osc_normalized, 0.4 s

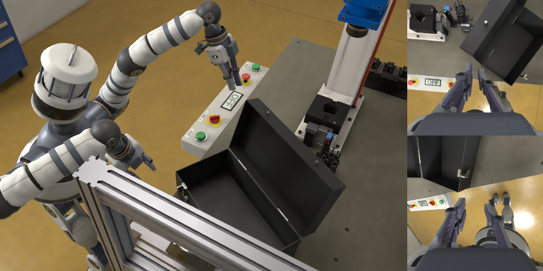R 337 -11 267, 6 34 -94, -24 -91 -34, 40. L 443 336 385, 35 4 -93, 9 -100 -1, 12. Camera 826 -497 1138, -34 58 -74, 86 50 0

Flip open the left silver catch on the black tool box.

[0.242, 0.043, -0.385, 0.366, -0.022, -0.257, 0.50, 0.394, 0.067, 0.011, 0.034, -0.392, 0.083, 1.00]
